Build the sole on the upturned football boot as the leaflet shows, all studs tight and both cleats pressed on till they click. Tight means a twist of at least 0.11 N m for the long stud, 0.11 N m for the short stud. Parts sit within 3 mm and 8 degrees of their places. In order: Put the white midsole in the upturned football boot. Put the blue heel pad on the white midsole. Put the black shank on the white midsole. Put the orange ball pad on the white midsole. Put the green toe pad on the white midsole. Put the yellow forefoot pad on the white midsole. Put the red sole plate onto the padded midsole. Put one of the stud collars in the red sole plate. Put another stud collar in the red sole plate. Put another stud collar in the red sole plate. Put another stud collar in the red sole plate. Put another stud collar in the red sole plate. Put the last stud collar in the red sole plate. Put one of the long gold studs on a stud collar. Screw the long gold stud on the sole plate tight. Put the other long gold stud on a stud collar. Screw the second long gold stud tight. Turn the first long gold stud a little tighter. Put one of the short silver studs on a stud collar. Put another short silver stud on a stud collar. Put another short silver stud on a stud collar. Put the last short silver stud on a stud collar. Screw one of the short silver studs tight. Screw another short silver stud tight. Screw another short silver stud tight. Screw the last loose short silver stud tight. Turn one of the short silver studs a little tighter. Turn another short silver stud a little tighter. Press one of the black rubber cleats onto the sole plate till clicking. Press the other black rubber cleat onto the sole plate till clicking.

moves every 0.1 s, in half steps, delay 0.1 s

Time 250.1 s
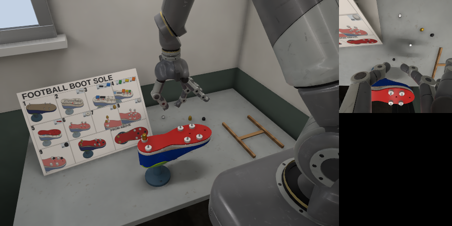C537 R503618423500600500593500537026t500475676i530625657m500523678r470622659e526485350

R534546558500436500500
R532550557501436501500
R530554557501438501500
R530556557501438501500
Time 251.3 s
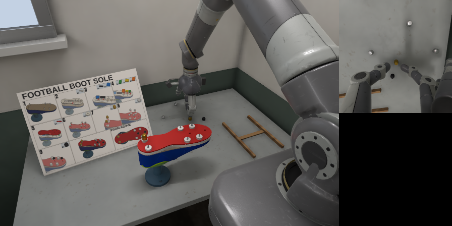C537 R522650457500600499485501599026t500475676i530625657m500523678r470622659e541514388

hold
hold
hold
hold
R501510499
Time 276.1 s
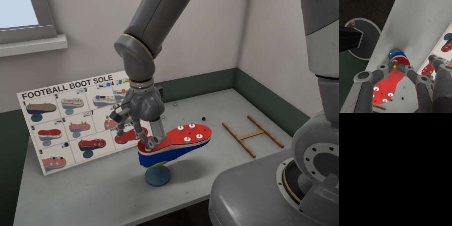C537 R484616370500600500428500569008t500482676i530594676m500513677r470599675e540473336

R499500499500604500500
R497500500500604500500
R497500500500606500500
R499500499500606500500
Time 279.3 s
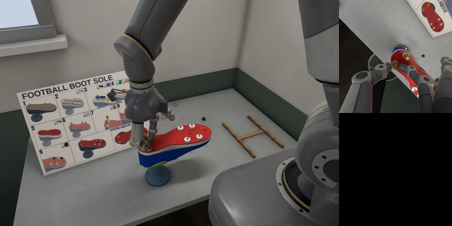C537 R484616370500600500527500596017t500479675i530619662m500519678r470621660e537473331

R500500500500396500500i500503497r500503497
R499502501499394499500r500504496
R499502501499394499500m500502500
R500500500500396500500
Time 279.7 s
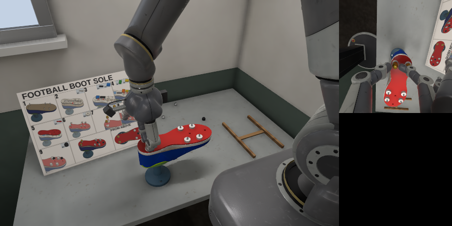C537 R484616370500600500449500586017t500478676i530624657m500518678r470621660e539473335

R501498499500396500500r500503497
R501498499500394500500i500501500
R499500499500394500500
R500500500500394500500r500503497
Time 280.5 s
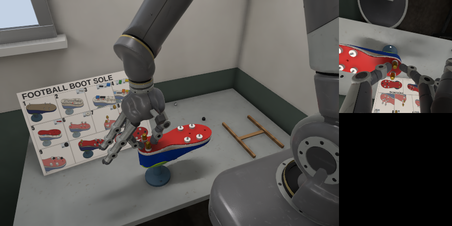C537 R484616370500600500417500444019t500478676i530625657m500520678r470620662e545474341

R500500500499396499500r500503497
R500498500500396500500r500506495
R501500501500396500500
R503500500500402500500r500505496
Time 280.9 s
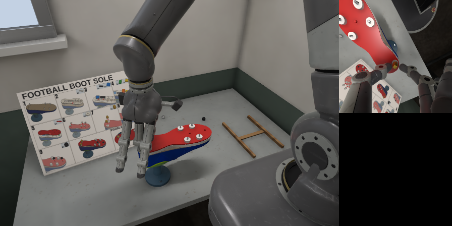C537 R484616370500600500473500404019t500478676i530625657m500520678r470618663e548475346

R500500500500440500500r500503497
R500500500500480500500
hold
hold
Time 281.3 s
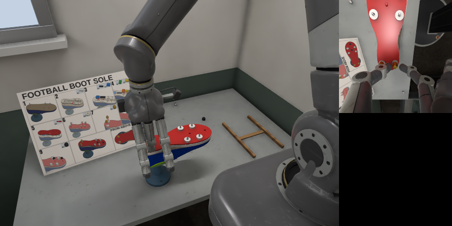C537 R484616370500600500531500405019t500478675i530625657m500520678r470624658e550476349

Rt500503500m500497500
Rt500504500m500496500
Rm500496500
Rt500504500m500496500
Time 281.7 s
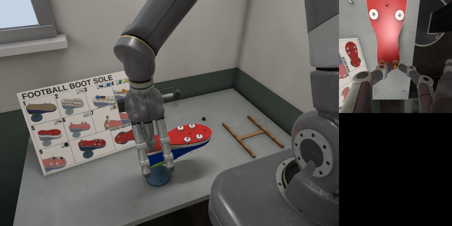C537 R484616370500600500530500405014t500481675i530625657m500517678r470625657e550476349

Rt500504500m500496500
Rt500499500m500496500
Rt500502499i500499501m500496498r500499501
Rt500506498i500496504m500491496r500493506
Rt500510496i500493506m500487494
R500500500500502500500i500492507r500492506
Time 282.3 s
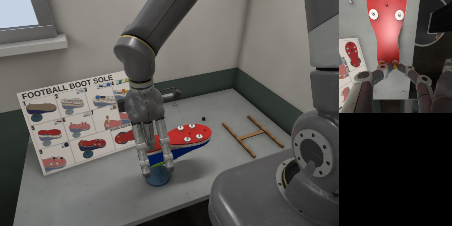C537 R484616370500600500530500405009t500482675i530623659m500514678r470621660e550476349

R500500500500506500500i500492506m500487495r500492506
R500500500500518500500i500492506r500492506
R500500500500534500500i500492506r500492505
R499500499500566500500i500492505r500492505
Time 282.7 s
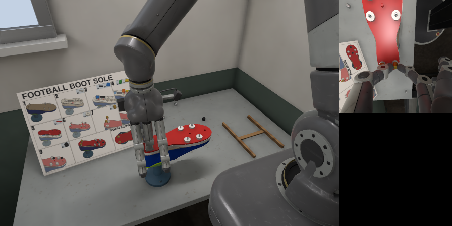C537 R484616370500600500524500403008t500483675i530614666m500514677r470613666e549476349

R499500499500594500500r500492505
R499500499500604500500i500497502r500492505
R499500499500604500500i500495503r500492505
R500500500500606500500
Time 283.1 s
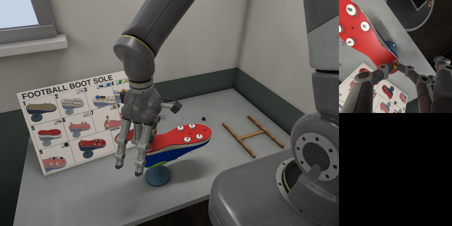C537 R484616370500600500461500408007t500483675i530606671m500513677r470603672e547475345

R499500501500606500500i500497501
R499500501500606500500i500498501r500499500
R499500501500606500500i500498501
R500500500500606500500i500496502
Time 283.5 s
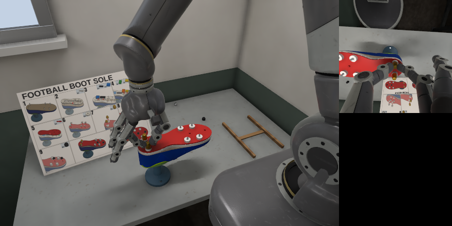C537 R484616370500600500403500475007t500483675i530602673m500513677r470598675e544474341

R500500500500606500500t500509497i500497501r500498501
R500500500500604500500
R499500501500604500500i500498501r500497501
R500500500500606500500i500496501
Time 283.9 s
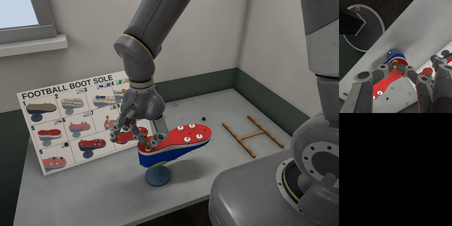C537 R484616370500600500410500544007t500483675i530598675m500513677r470597676e541473337

R500500500501606499500
R500500500501606499500
R500500500500606500500
R500500500501606501500
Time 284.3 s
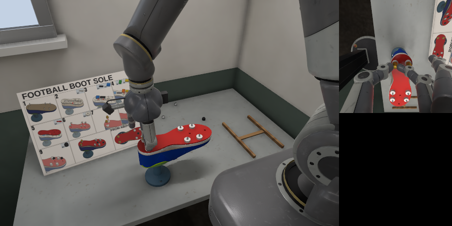C537 R484616370501600500470500596007t500483675i530594676m500513677r470595676e538473334

R499500501501606501500
R499500501500606500500
R501500501500604500500
R500502500500604500500
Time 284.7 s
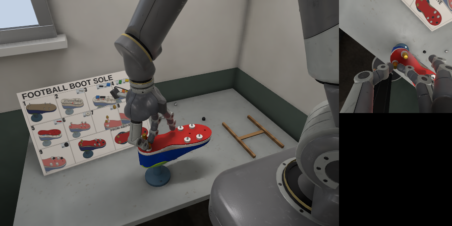C537 R484616370500600500558500582007t500483675i530594676m500513677r470595676e536473330

R500502500500606500500
R500500500500606500500
R500500500501606499500
R500500500501606499500
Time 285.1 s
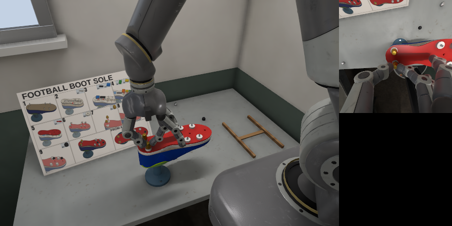C537 R484616370500600500599500514007t500483675i530594676m500513677r470595676e534473327

R500500500500606500500
R500500500500606500500
R500500500500598500500
R500500500500560500500
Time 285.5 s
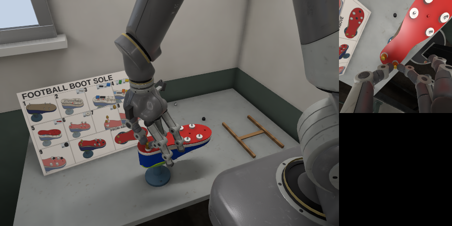C537 R484616370500600500584500446007t500483675i530594676m500514678r470595676e531473323

R500500500500520500500
hold
hold
R500500500500480500500t500504499m500494498
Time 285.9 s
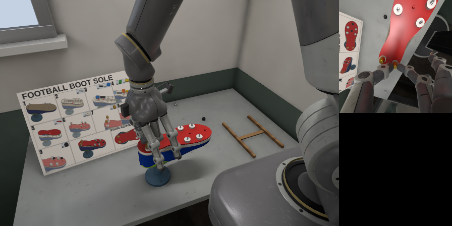C537 R484616370500600500566500425007t500483675i530594676m500514678r470595676e530474322

R500500500500456500500t500501500m500499500
R500500500500428500500t500498500m500501500
R499502501500406500500t500497500m500503500
R499502501500396500500t500497500
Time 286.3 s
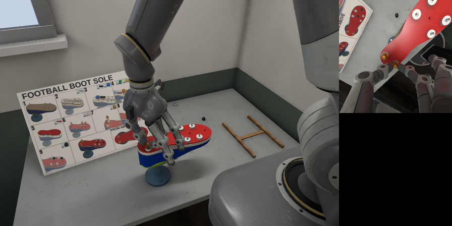C537 R484616370500600500591500458010t500482676i530594676m500515678r470595676e531473324

R501500501500394500500i500502499m500503500r500502499
R501500501500394500500
R500500500499394501500i500508496r500508496
R500500500499394501500t500499500i500515492m500501500r500518490
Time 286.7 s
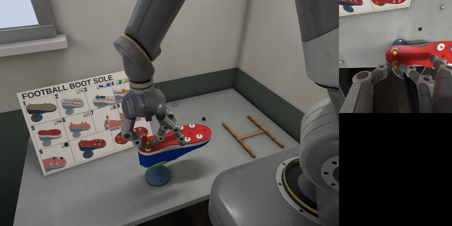C537 R484616370500600500593500537016t500480676i530596675m500518678r470596675e534473327

R501500501500396500500i500522487r500520488
R500500500500396500500t500499500i500516490r500518488
R499500501500394500500i500512492r500512491
R499500501500394500500i500509493r500508493
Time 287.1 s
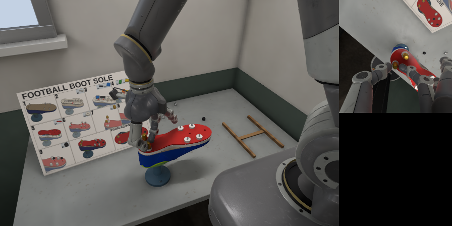C537 R484616370500600500537500593017t500479676i530616663m500519678r470618663e536473330

R500500500500396500500
R500500500500396500500
R497500500500394500500r500502499
R497502500499394499500m500503501
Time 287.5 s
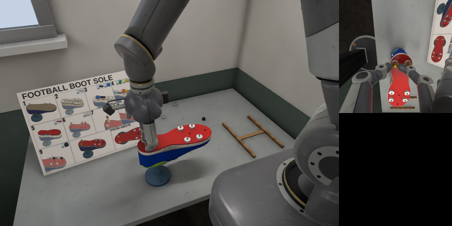C537 R484616370500600501458499591015t500479676i530624658m500517677r470624657e539473333

R500502500499394499500
R500498500500394500500
R499498499500396500500
R501500499499396499500
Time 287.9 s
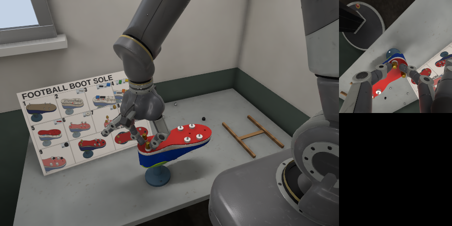C537 R484616370500600501405500531018t500479676i530624657m500519678r470625657e541473337

R501502499499394499500
R500500500500394500500
R500500500500396500500
R501500499500396500500e520506525
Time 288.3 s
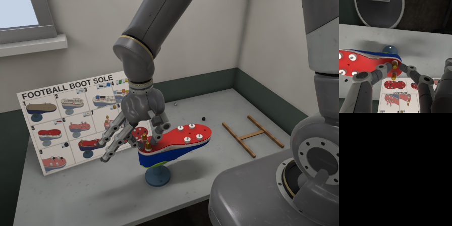C537 R484616370500600500408500462018t500479676i530624657m500520678r470625657e543474340

R501500499500396500500
R503500500500396500500
R501500499500394500500
R500500500499394499500
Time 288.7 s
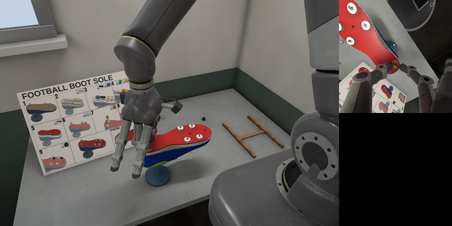C537 R484616370500600501474500404018t500479676i530624657m500520678r470625657e547475345

R501500501499402499500
R501500501500440500500
R500500500
Rt500499500
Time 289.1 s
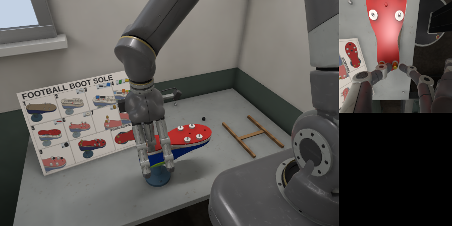C537 R484616370500600500531500405018t500479676i530624657m500520678r470625657e550476350

hold
Rt500504500m500496500
Rm500495500
Rt500504500m500495500
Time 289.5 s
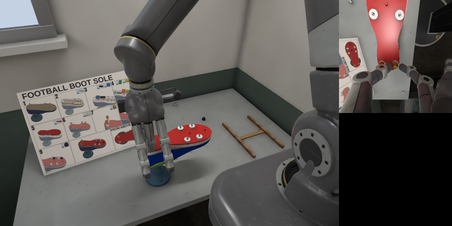C537 R484616370500600500530500405015t500480676i530624657m500518678r470625657e550476350

Rt500505500m500495500
Rt500501500m500497499
R500500500500502500500t500504498i500497502m500492496r500498502
R500500500500506500500t500508496i500493506m500487494r500494505
R500500500500518500500t500509496i500492506m500486494r500492507
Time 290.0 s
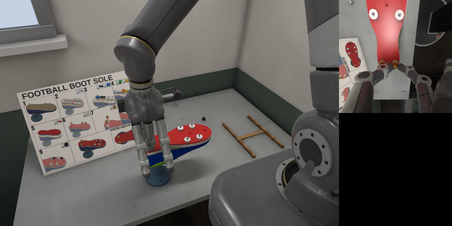C537 R484616370500600500529500404010t500482676i530623658m500515678r470624657e550476350

R500498500500534500500t500509496i500492506m500486494r500492506
R499498499500564500500i500492506r500492506
R499498499500592500500i500492505r500492506
R499498499500604500500i500492505r500492505
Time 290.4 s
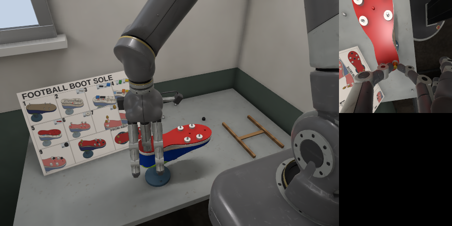C537 R484616370500600500501500400008t500483675i530614665m500514678r470615665e549476348

R499498499500606500500i500492505r500492505
R500498500500606500500i500492505m500487495r500494504
R499500501500606500500i500492505r500493504
R499500501500606500500i500492504
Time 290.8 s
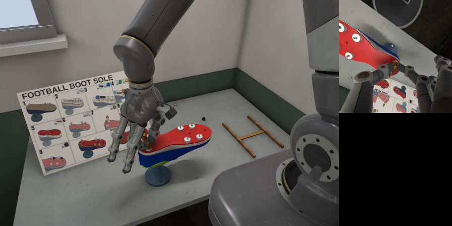C537 R484616370500600500428500430008t500483675i530604671m500513677r470606671e545475343

R499500501500606500500i500494503r500497501
R500500500501606501500i500496502r500497501
R500500500501606501500
R500500500500606500500t500510496i500498501r500496502
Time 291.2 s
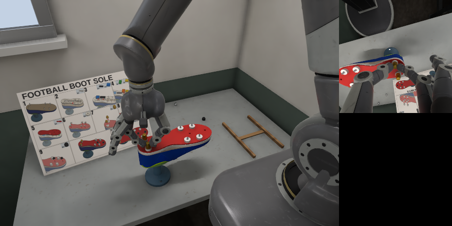C537 R484616370500600500400500495008t500482675i530597675m500513677r470601674e543474339

R500500500500606500500r500495502
R500500500500606500500
R500500500500604500500
R499500499500606500500
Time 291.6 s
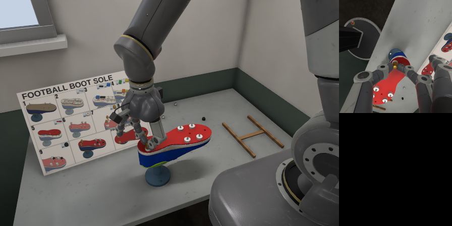C537 R484616370500600500428500569008t500482675i530595676m500513677r470596676e540473336

R501500499500606500500
R501500499500606500500
R500500500500606500500
R500500500500604500500
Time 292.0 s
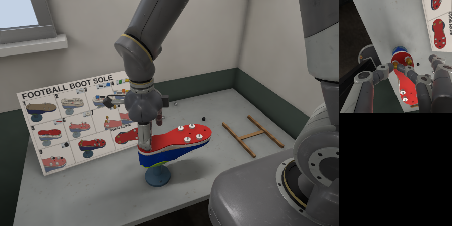C537 R484616370500600500501500600006t500484675i530595676m500513677r470594676e538473332

R501500499500606500500
R501500499500606500500
R500500500500606500500
R500502500500606500500
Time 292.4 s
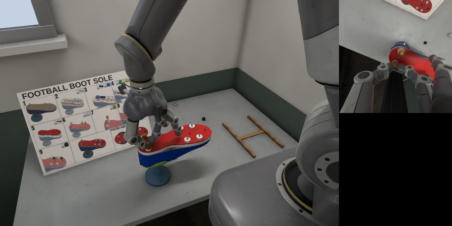C537 R484616370500600500580500560007t500484675i530595676m500513678r470594676e536473329

R500502500500606500500
R500502497500606500500
R499502496500606500500
R499502496500606500500
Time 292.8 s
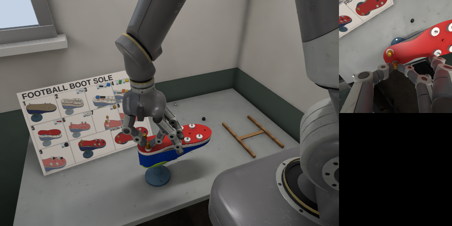C537 R484616370500600500600500493006t500484675i530595676m500513678r470594676e533473326

R499502499500598500500
R500502500500560500500
R500502500500520500500
hold
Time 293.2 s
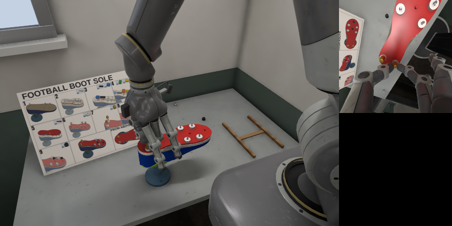C537 R484616370499600500569500428006t500484675i530595676m500513678r470594676e531473323

hold
Rt500504499m500493498
Rt500499500m500499500
Rt500498500m500501500
Rt500497500m500503500
Rt500496500m500504500
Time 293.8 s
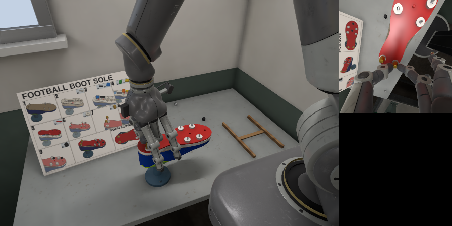C537 R484616370499600500566500425009t500483675i530595676m500514678r470594676e531474323

hold
Rt500499500
Rt500499500i500515492m500502500r500514492
Rt500499500i500520488m500502500r500520489
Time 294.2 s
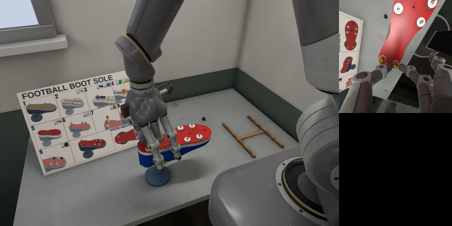C537 R484616370499600500566500425016t500479675i530595676m500518678r470594676e531474323

Rt500498501i500521487m500502500r500520488
Ri500516489r500514491
Ri500511491r500512491
Ri500507494
